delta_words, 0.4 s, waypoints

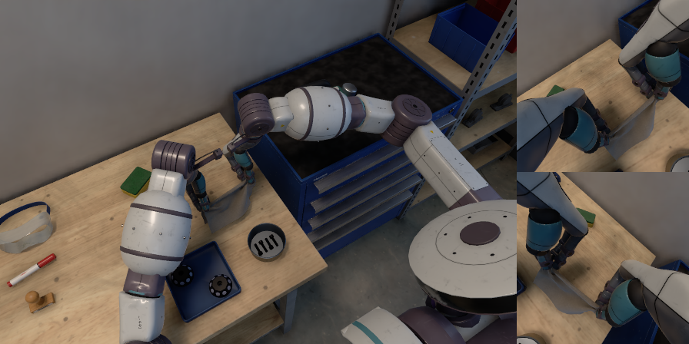R -66 936 640, 25 91 -34, -67 41 62, 0, tips 21 46 154, 31 62 155, 5 59 154. L -187 934 550, 26 90 -34, 41 -42 -81, 0, tips 21 -48 154, 30 -64 155, 5 -60 154. Camera 1032, -3 82 57, 100 3 0

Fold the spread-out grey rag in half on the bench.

R left 3 down 1 away 4t505537483i497476489m502490495 L left 3 down 2 away 4 tipaway 0t505464484i498526488m502510495
